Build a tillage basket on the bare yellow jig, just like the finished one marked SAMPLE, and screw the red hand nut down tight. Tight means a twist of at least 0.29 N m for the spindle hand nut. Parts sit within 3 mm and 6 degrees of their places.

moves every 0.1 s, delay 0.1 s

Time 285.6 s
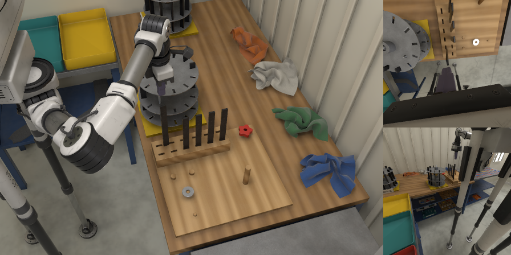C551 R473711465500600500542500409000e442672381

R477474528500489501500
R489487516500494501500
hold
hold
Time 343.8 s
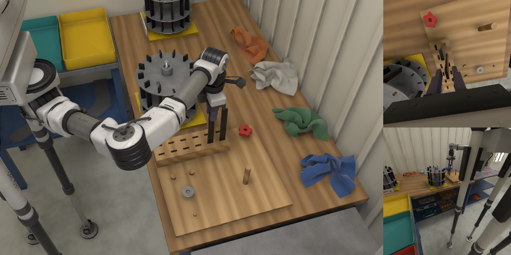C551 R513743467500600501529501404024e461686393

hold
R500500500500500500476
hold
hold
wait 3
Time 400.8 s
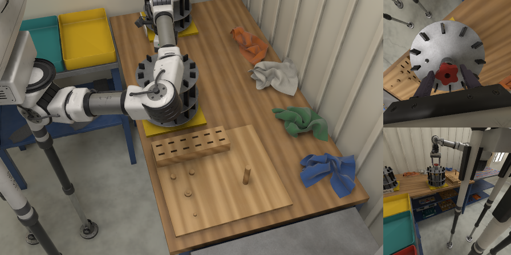C551 R475731519500600500501500600062e479687430

R499500501500438500500e499497500
R500500500500439500500
R500500500500439500500e501504501
R500500500500451500500
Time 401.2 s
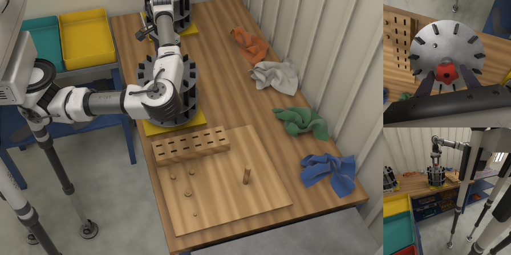C551 R475731519500600500424500565062e478687430

R500500500499474500500
hold
hold
hold
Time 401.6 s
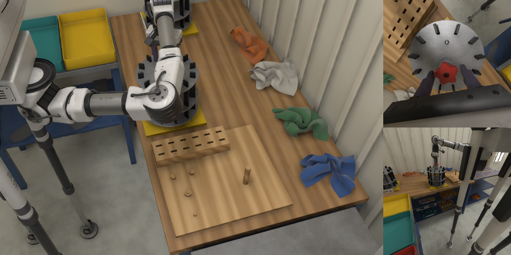C551 R475731519500600500403500526062e479689431

R500500500500500500460
R500500500501500500460
R500500500501500500460
R500500500500500500500
R500500500500500500460
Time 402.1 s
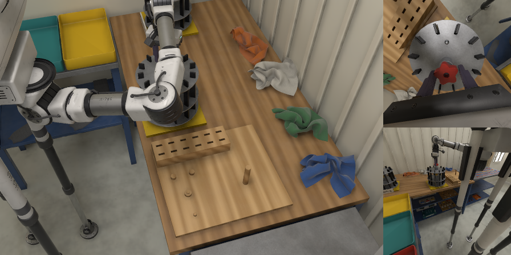C551 R475731519500600501404500526049e479689430

R499500500500500500490
R499500500500513500490
R499500500500536500490
R499500500500554500500
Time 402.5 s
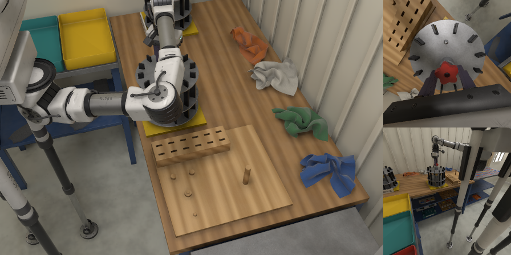C551 R475731519500600500407500538049e479689430

R499500500500561500500
R499500500500562500500
R499500500500562500500
R499500500500562500500
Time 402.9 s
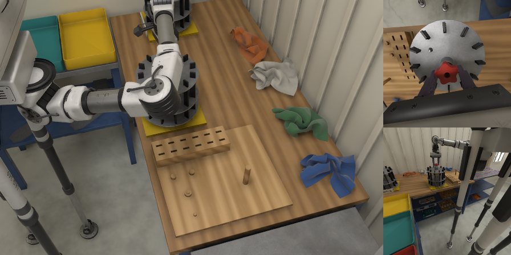C551 R475731519500600500457500590049e477683429

R499499500500562500500
R499499500500562500500
R499499500500562500500e497493500
R499499500500562499500
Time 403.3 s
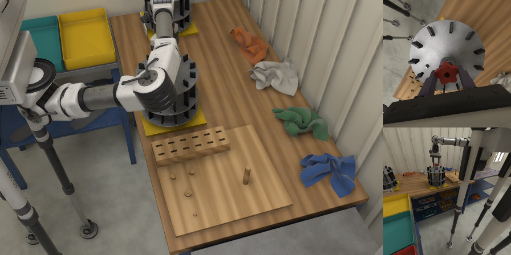C551 R475731519500600500551500586049e475676429

R499499500500562499500e501502501
R499499500500562500500
R499499500500562500500e502504500
R499499500500562499500e500501500
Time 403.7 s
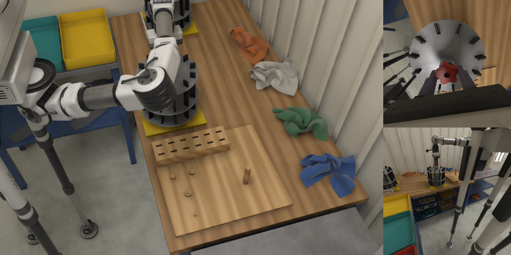C551 R475731519500600500596500527049e475675429

R499499500500562499500e500501500
R499499500500562499500e500500500
R499499500500561499500
R499499500500561499500e500500500
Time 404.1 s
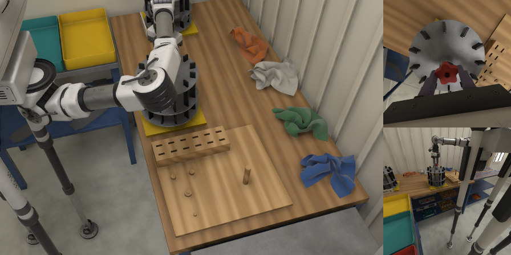C551 R475731519499600500576500435049e475675429

R499499500500562499500
R499499500500562500500e501503501
R499499500500562500500e500500501
R499499500500562500500e501502501
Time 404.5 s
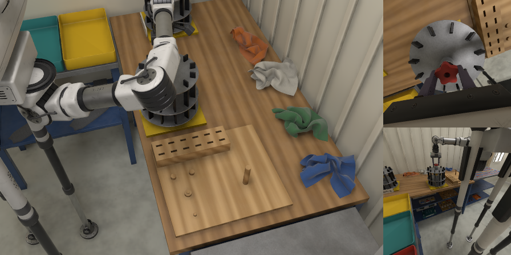C551 R475731519500600500511500401049e474674429

R499499500500562500500e500500501
R499498500500562500500
R499498500500562500500
R499498500500549500500e494484501
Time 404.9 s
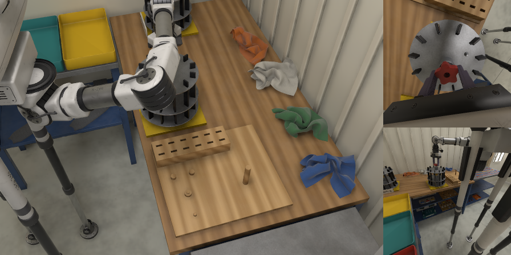C551 R475731519500600500431500428049e474674429

R499498500500525500500
R499498500500507500500
hold
hold
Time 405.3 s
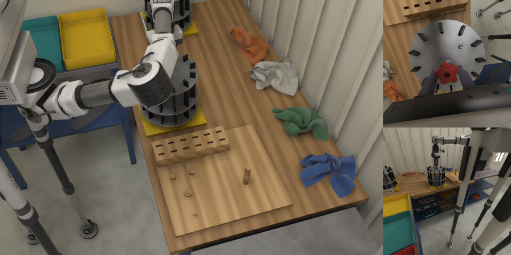C551 R475731519500600500407500465048e473670429

R499498500500500500513
hold
hold
hold
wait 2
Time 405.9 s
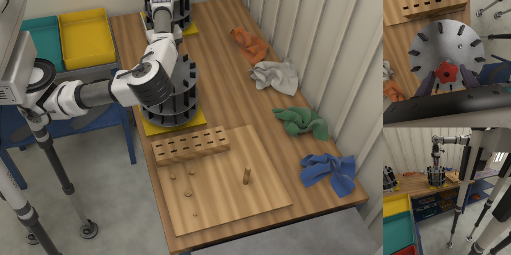C551 R475731519500600500406500465061e473670429

R501501500500487500500
R501501500500464500500
R500500500500445500500
R500500500500439500500e508521502
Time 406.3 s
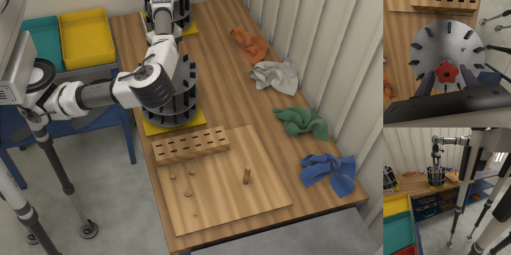C551 R475731519500600500416500446061e473672429

R500501500499438500500
R500501500499438500500
R500500500500438500500e506519503
R499500500500439500500
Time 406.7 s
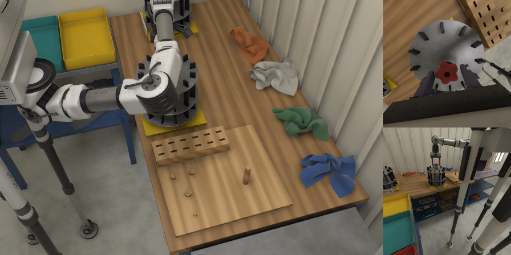C551 R475731519500600500498500400061e476679429

R500500500500439500500
R500500500500438500500
R500500500500438501500e501503501
R500501500500438500500
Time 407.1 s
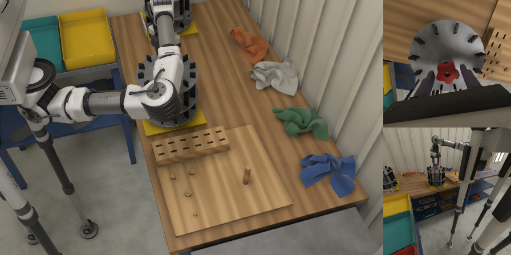C551 R475731519500600500575500434061e478686430

R500500500500438500500
R500500500500438500500e499498500
R500500500500439500500
R500500500500439500500e500501500
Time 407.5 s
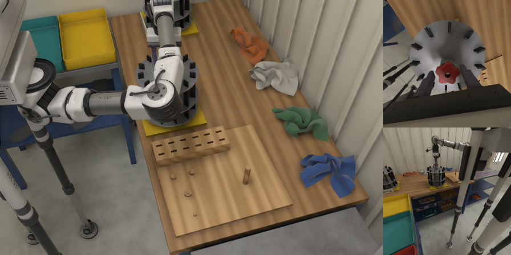C551 R475731519500600500600500504061e479687430

R499500501500438501500e500498500
R500500500499438500500
R500500500500438500500e500501500
R500500500500438500500e499497499
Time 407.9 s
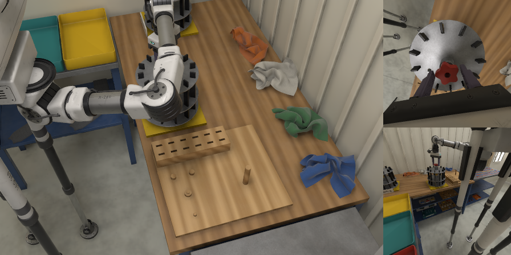C551 R475731519500600500553500585061e478686430

R501499500500438500500
R500500500500438500500
R500501500499438501500e500499500
R500500500499439500500
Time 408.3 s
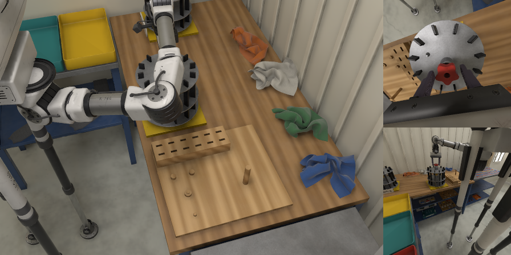C551 R475731519500600501469499595061e479688430

R500499500500439500500
R499500500500438501500
R501500500500451500500
R500501500500474500500
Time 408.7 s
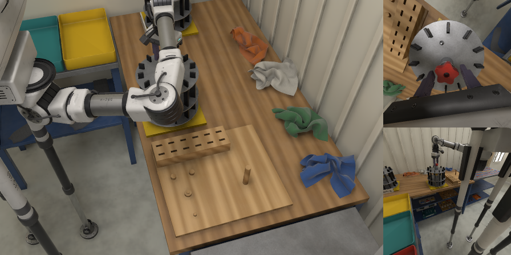C551 R475731519500600500412500547061e479690431

hold
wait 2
R500500500500500500460
R500500500500500500460
R500500500500500500460
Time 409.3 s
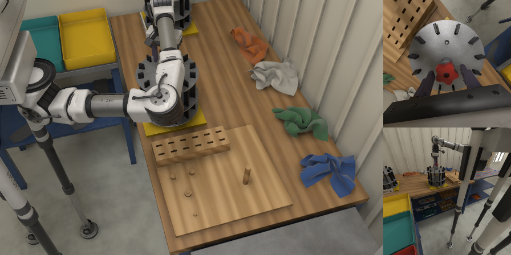C551 R475731519500600500403500526061e480692431

hold
R500500500500500500460
R499500500500500500490
R499500500500513500490
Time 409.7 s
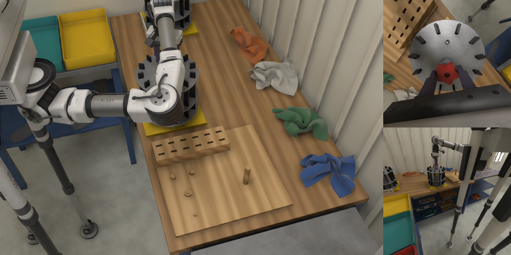C551 R475731519500600500403500526048e480692431

R499499500500536500490
R499499500500554500500
R499499500500561500500
R499499500500562500500
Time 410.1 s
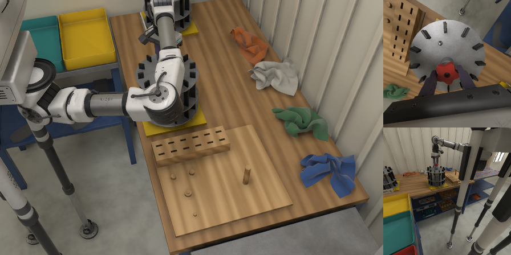C551 R475731519500600500423500563048e479689430

R499499500500562500500e494478498
R499499500500562500500
R499499500500562499500
R499499500500562499500
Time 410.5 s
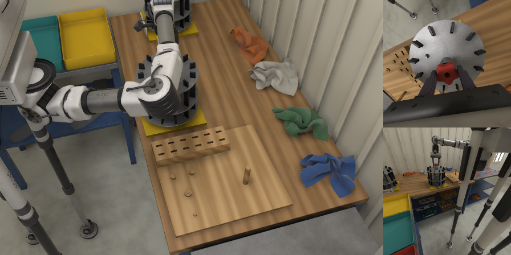C551 R475731519500600500499500600048e477681429

R499499500500562500500
R500499500500562500500e498493500
R500499500500562500500e499497500
R499499500500562500500e502505500
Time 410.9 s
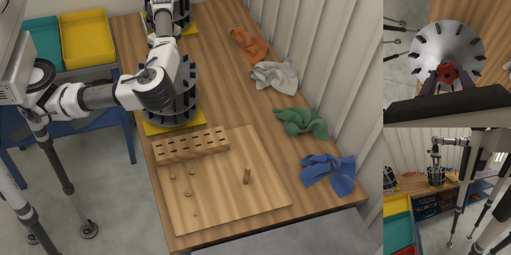C551 R475731519500600500568500573048e475675429

R499499500500562500500e500501500
R499499500500562500500e500500500
R499499499500562500500e500500500
R499498499500562499500e499498499
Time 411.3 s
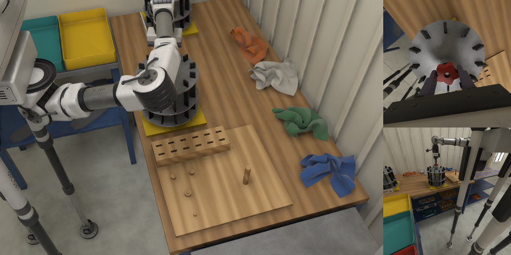C551 R475731519500600500599500484048e475675429

R499498499500562499500e501503500
R499498500500562499500
R499498500500561499500e501501501
R499498500500561499500
